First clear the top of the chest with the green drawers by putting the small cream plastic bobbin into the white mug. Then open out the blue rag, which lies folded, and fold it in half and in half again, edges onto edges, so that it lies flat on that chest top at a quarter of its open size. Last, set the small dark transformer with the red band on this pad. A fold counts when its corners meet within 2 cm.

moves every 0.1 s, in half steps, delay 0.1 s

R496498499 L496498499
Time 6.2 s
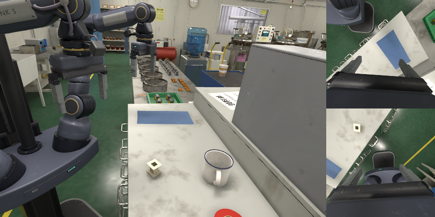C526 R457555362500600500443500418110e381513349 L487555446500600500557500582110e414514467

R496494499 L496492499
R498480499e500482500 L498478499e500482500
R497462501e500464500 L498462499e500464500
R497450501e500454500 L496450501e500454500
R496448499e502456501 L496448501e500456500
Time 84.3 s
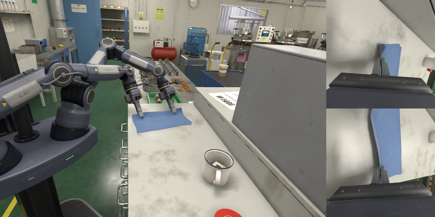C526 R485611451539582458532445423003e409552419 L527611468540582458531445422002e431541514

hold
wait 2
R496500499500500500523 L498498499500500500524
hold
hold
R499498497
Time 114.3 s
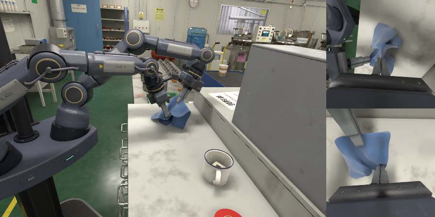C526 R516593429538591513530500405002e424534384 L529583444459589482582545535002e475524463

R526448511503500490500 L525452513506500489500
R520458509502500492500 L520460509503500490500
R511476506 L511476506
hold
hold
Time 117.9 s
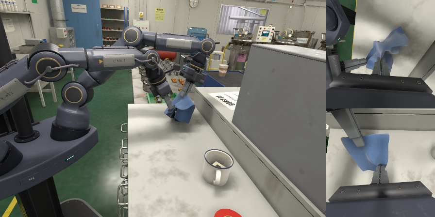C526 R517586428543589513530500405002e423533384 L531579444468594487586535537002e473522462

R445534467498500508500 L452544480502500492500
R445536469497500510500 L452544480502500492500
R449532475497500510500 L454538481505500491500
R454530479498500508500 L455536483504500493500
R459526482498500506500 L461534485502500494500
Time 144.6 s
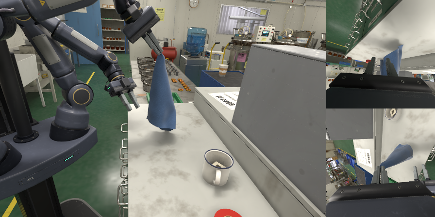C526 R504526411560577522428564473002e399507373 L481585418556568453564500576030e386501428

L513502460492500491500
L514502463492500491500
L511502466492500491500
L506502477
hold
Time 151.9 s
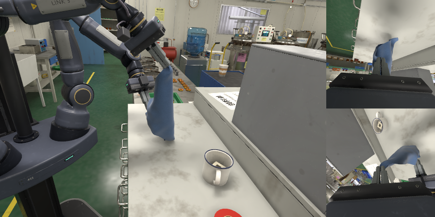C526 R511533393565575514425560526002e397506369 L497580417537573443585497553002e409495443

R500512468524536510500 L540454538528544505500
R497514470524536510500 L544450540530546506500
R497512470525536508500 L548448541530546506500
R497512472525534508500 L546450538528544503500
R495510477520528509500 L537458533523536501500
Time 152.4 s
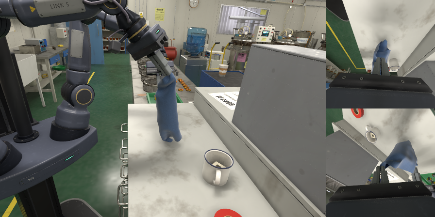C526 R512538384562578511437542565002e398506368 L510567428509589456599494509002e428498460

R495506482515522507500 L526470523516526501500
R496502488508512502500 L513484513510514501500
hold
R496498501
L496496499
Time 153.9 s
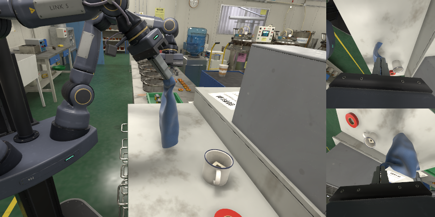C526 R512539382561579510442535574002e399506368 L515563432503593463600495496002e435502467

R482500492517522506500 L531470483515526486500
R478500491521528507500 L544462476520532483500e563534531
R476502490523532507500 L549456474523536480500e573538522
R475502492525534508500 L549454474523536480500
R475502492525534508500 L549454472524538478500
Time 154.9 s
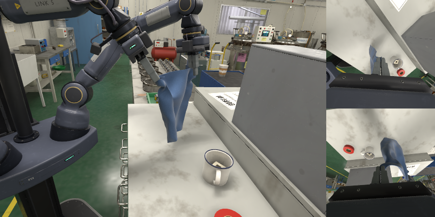C526 R502540378555583511487496599002e392503372 L539544417520598492572480434002e467516462

R482500503515522505500e502518570 L540482442516542482500
R484502503515522505500e508526572 L539488439516542484500
R486502504515520505500e516534575 L540488437516542484500
R489502503513518504500e521536566 L533488445513536485500
R491500503510514503500e519534551 L524490459510526489500
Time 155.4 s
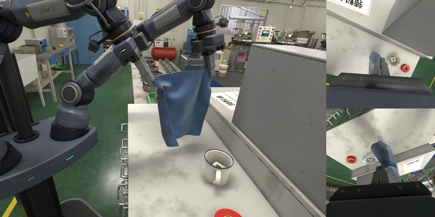C526 R499541379553584512506482598002e393510390 L550541402531595496540484410002e477521445

R491498503e513524530 L512492477507516492500
R494498500502502501500
R496498499
hold
hold
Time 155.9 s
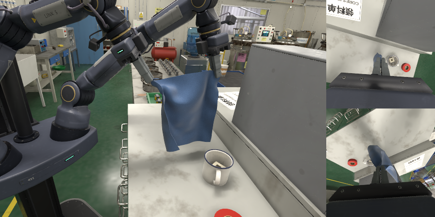C526 R498541379553584512510480597002e395513394 L552540399534594497533485407002e477522442

hold
hold
hold
hold
hold
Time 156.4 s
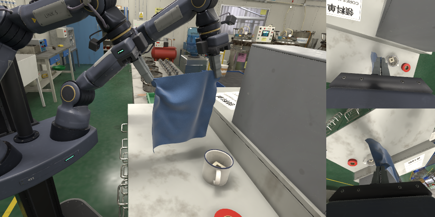C526 R499541379553584512510480597002e395513394 L552540399534594497533485407002e477522442

hold
hold
hold
hold
hold
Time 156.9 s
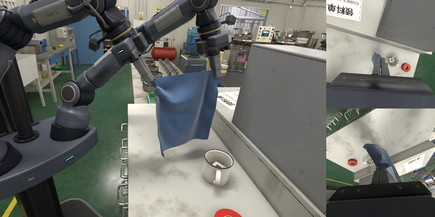C526 R499541379553584512510480597002e395513394 L552540399534594497533485407002e477522442

hold
hold
hold
hold
hold
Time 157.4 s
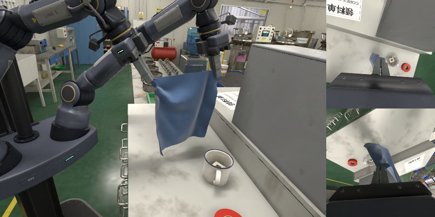C526 R499541379553584512510480597002e395513394 L552540399534594497533485407002e477522442

hold
hold
hold
hold
hold
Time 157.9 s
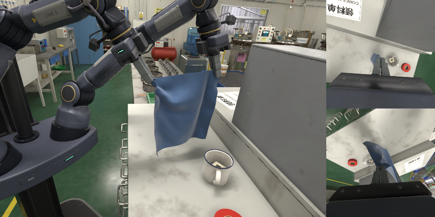C526 R499541379553584512510480597002e395513394 L552540399534594497533485407002e477522442

hold
hold
hold
hold
hold
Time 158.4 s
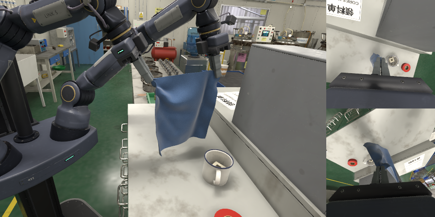C526 R499541379553584512510480597002e395513394 L552540399534594497533485407002e477522442

hold
hold
hold
hold
hold
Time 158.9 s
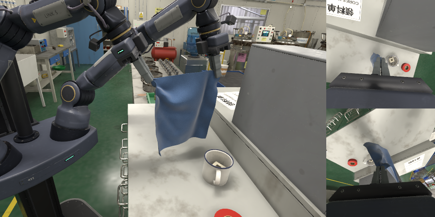C526 R499541379553584512510480597002e395513394 L552540399534594497533485407002e477522442

hold
hold
hold
hold
hold
hold
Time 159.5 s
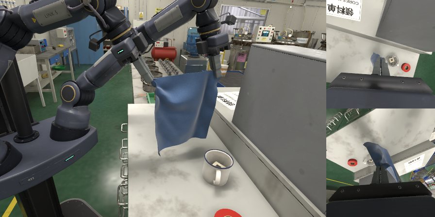C526 R499541379553584512510480597002e395513394 L552540399534594497533485407002e477522442

hold
hold
hold
hold
hold
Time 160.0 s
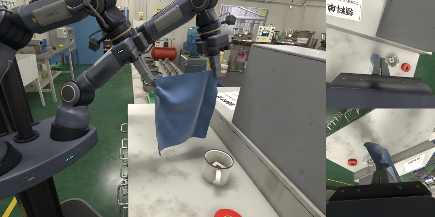C526 R499541379553584512510480597002e395513394 L552540399534594497533485407002e477522442

hold
R498518512506498502500 L500520513510500501500
R500538525510494503500 L501544528520498502500
R502548539509492505500 L503556543522498503500
R501546549507492504500 L502550551516500503500
R500544559504492506500 L500542559507500504500
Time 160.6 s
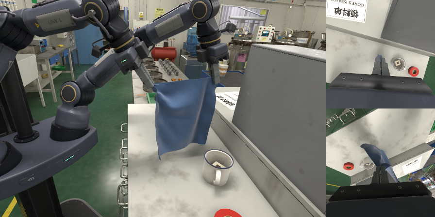C526 R499549385550585519506475597002e396514395 L554549405532594509534497406002e478523447

R498540563503492505500 L497540560501500504500
R495542561502492507500 L493542561496500505500
R488546557502492507500e503520528 L487546559492500504500e481500570
R483550551501490504500 L483550553489500503500
R481552553501490504500 L481554553485500499500
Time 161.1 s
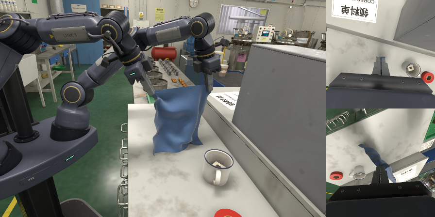C526 R499560399544587523502473596002e396518400 L553560419529595508534497406002e474522459

R479552552503490505500 L479552552485502499500
R479552552503490505500 L479550550485502501500
R479552550502490507500 L479552550487502502500
R481554553502490507500 L479554552485500499500
R481552553503490505500 L479554552485500499500
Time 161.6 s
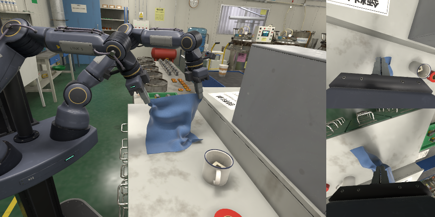C526 R494574413537589528494472596002e394521406 L549575433528596496534486407002e464520475

R479550550501490504500e501522523 L479550550485500501500
R480550548501490504500e503524524 L482550549487502500500
R479550550503490505500e501524521 L482550549487502500500
R481544544503490505500 L481546546485500499500
R480540542501492504500 L481544544482500496500e476520547
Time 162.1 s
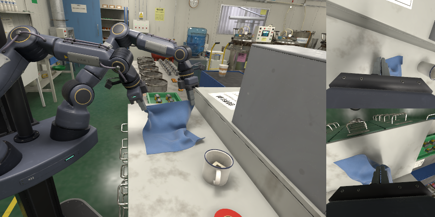C526 R489589428529590532486470595002e394527413 L544590448528594482533473410002e454521487

R482540542501492503500 L482542542482502496500e476526549
R482540542501492503500 L482540542482502496500e478530548
R482542542503492503500 L482542541482500496500e478534548
R482536541503494503500 L482540541482500496500e478538548
R483536539501494503500 L481536538484502497500e479540544
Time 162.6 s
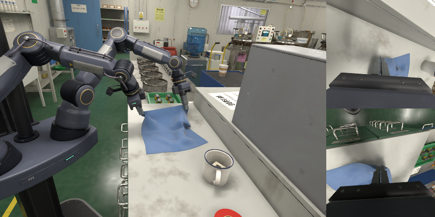C526 R485600439524590536481469593002e394532417 L540602459531589467532458415002e448529499

R484530537501494503500e502512507 L483532539487502496500e478540541
R482524534502494501500e503506503 L484524535489500496500e480536536
R485518533502494501500e502502501 L484520535490500499500
R485516533502496501500e503506503 L485518533490500499500
R486514529501496503500e503508505 L488516530490502499500
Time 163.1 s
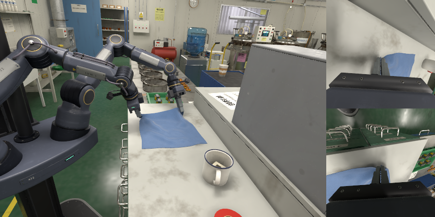C526 R482607449520590538477467591002e394533418 L536609469533584457530448420002e442537508

R490508518 L492508516
hold
hold
L496498499
hold
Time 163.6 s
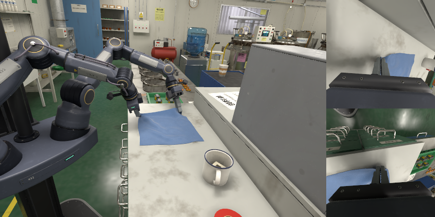C526 R480609452519590538476466591002e394534419 L535611472533583454529445422002e441540510

hold
hold
R498500499500500500530 L498498499500500500530
hold
hold
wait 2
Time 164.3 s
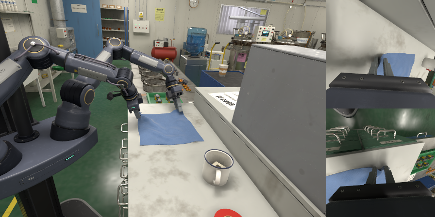C526 R480609452519590538476466591029e394534419 L535611472533583454529445422022e441540510

hold
hold
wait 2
Re504494493
Re508486484
R496498499500500500528e509482480 L497500501500500500529
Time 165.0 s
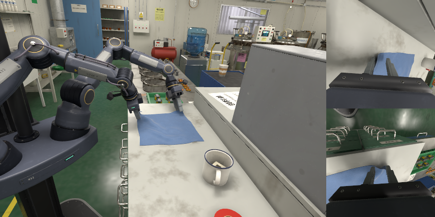C526 R480609452519590538476466591032e395533417 L535611472533582454529445422031e441540510

R492490504e502486488 L492490512
R485478514 L483476526
R482470517499496497500 L479464533503500499500
R484466511493490496500 L483458526504500499500
R491464495478470489500e495494496 L491460516510500503500
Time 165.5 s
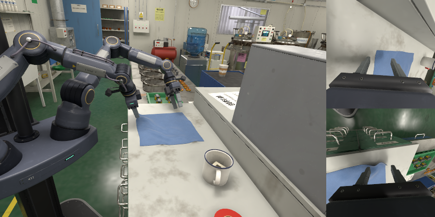C526 R478604455519591537472469591060e393529416 L531605478533583455529446421060e436537510

R500462481462446481500e501500498 L499466504517502506500
R506464470452430478500e504502499 L502468494521504507500
R509464467449426477500e501502503 L504470489521504507500
R513470466453426476500e501502503 L504472482521502507500
R516472470457422477500e504498495 L505472472521502507500
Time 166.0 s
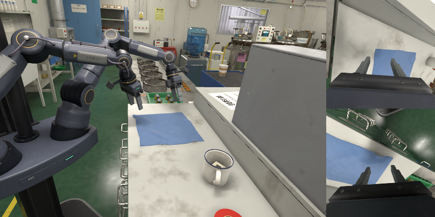C526 R480595448524597511422512562060e392528415 L532597476527591469530462412060e440527502

R517480474465420484500 L500478460519502506500
R520484479472414489500 L500482448517502506500
R521490480477410494500 L497486438517502506500
R521494482477410494500 L498488436517502506500
R520496479477410494500 L498488436517502506500
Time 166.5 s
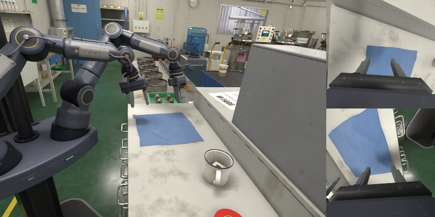C526 R485592443527596506404527493060e396526411 L533593465522596483530477407060e445521493

R518496478477412494500 L499490439517502506500
R518496477476410496500 L500492443515502505500
R516498476478410497500 L504494451512502502500
R513500473478412497500 L505498459510502501500
R509500471478412497500 L506500464510502501500
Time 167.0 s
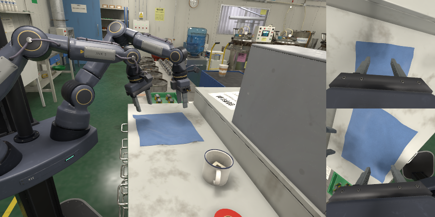C526 R491591436525597508449520416060e405524400 L534592449517598497529492405060e454519484

R508500469477410499500e525504476 L507500466510500501500
R509500467477410499500e526506477 L509500467509500499500
R508502469479418499500e525506476 L508500469509502499500
R507500473482430498500 L506500475508502501500
R501500484487456500500 L504498482504500499500
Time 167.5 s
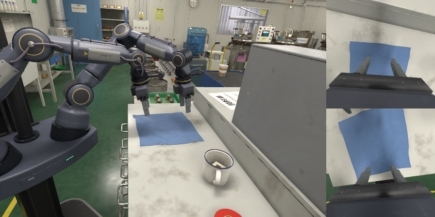C526 R494592429520598507515504401060e409524395 L537592442517598504528499404060e460521481

R498500493496482501500
hold
L496498501
R496500501 L496500499
R494518504501502498500 L496518501500502500500
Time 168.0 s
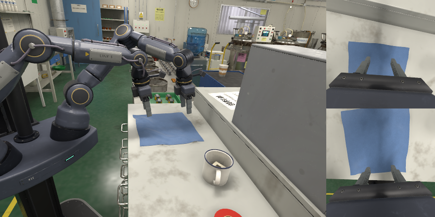C526 R494592428519598506528500404060e411524393 L537592441517598505528500404060e462521480

R494540513501504498500 L494540504500504500500
R492558516498506499500 L495556509499506502500
R492566518498508499500 L495564509499508502500e515528520
R493558515 L494558506500506500500e515526518
R493548508 L495548503
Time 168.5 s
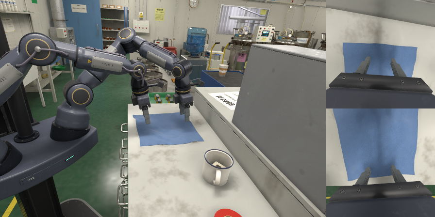C526 R493606432520598504523499403060e412528398 L537607442516599504523500403060e465526483

R495538503 L496538501
R496536501 L496534499
R496522499 L496522499
R498508499
hold
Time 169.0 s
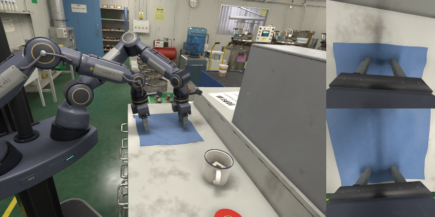C526 R493614432520598504523499403060e413530399 L536614442517599504523500403060e467529484

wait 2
R496500499 L498500499
R498502499 L500502500
R498504499 L499504502
R500506500 L497506501
R498506499
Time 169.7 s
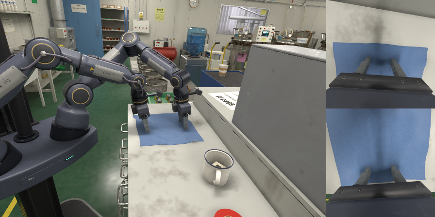C526 R493614432521598504523500403060e413531399 L536614442517598504523500403060e467529484

R498506499500502500500
hold
R498506499500500500500
hold
R498506499500500500490 L497506501500500500490
R498506499500500500490 L498504499500500500490
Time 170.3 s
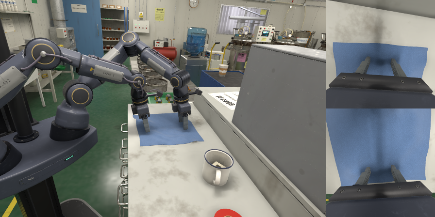C526 R493614432521598505523500403060e413531399 L536614442517598504523500403060e467529484

R499506497500500500490 L500504500500500500490
hold
R498506499 L497504501500500500490
R496506499500500500490 L496504501500500500490
R496508499500500500490 L496504499500500500490
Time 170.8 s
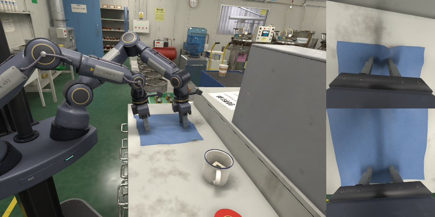C526 R493614432521598505523500403050e413531399 L537614442517598504523500403041e467529484

R496506499500500500490 L498506499500500500490
L497504501500500500490
R496508499500500500490 L497504501500500500490
R498508499500500500490 L498504499500500500490
R496506499499500502490 L496506499500500500490
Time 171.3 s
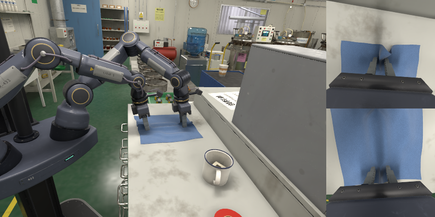C526 R493614432521598505523500403030e413531399 L537614442517598504523500403012e468529483

R496508499499500502490 L496504501500500500494
R496508499500500500490 L497504501500500500494
hold
R496506499499500502490
R494508498499500502490 L497506501
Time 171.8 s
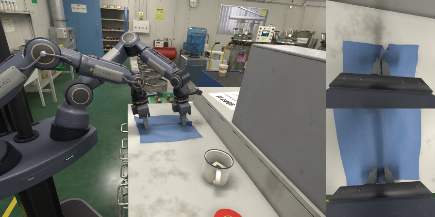C526 R493614432521598505523500403016e413531399 L537614442517598504523500403003e467529483

R494508500500500500492
R494508500500500500494
hold
hold
hold
R496482494 L498480499
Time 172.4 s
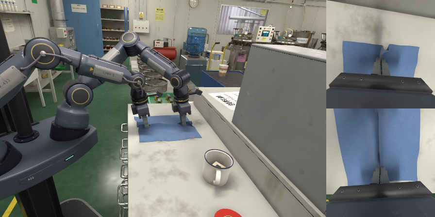C526 R493614433522598505523500403003e413531399 L537614442517598504523500403003e467529483

R497456491500500500500 L499454497499500502500
R500424487501500496500 L501424492499500502495
R498410487499498496500 L497412489499498502500
R499406485499498496500 L500408487499498502500
R502410480501498496500 L503410484501498504500
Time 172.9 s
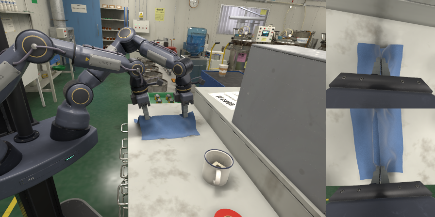C526 R494596430524597505524500403003e409524395 L537596440515599503524500403002e464523480

R506422468501498496500 L506422475501498504500e513498481
R510442457501496498500 L510442463499496502500
R513458447501494498500 L512460458500494500500
R516470440501492498500 L514472452500492500500
R516482438500492500500 L512480449500492500500
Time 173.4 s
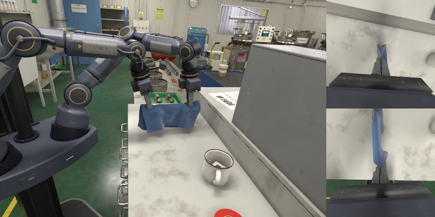C526 R497582418526596508528500404003e409518386 L540582431513599504528500404002e469523474

R517484436500492500500 L515484448501492498500
R517486434498494499500 L515486448501492498500
R517486434498494499500 L514486446500494500500
R517486436500492500500 L515484448500494500500
R516486440500492500500 L514484450501492498500
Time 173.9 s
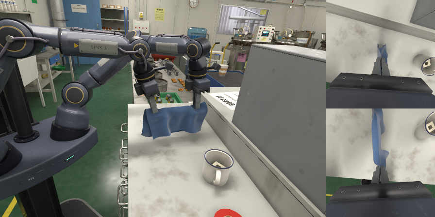C526 R503578401525596509534500406003e412517376 L545578417512599505534500406002e477527464

R513488447500494500500 L512488456
R509490459 L509490465501496498500
R503494478500498500500 L504494482
hold
hold
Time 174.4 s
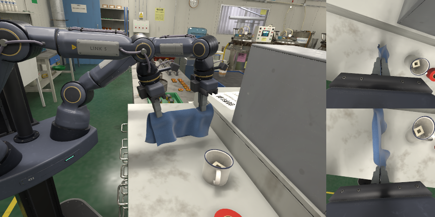C526 R506577393525596510538500407003e414518371 L548577410513599506537500407002e480528457

hold
hold
hold
hold
hold
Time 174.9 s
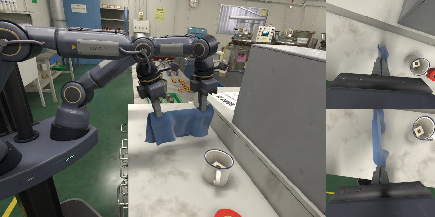C526 R506577393525596510537500407003e414518371 L548577410513599505537500407002e480528457

R496498499
hold
hold
hold
hold
